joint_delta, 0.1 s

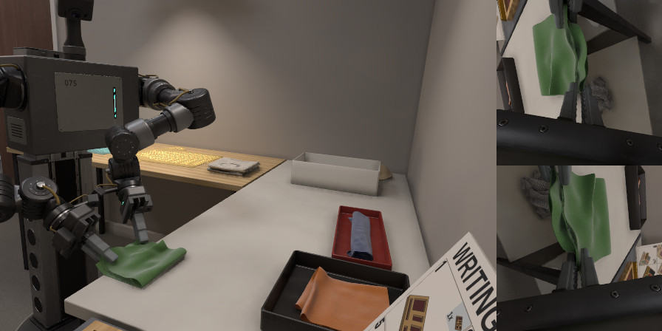R joints 56 55 -97 127 7 -53 -10, 518 -206 794, 76 31 -57, 56 12 82, 7. L joints 87 -13 -114 102 -73 -55 96, 492 -100 796, 68 -26 -68, -64 24 -73, 8. Torso joints 655. Base. Camera 1117 -581 1161, -55 81 -22, 82 57 5

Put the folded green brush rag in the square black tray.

R494501500498509503492495 L497501498504496496506495
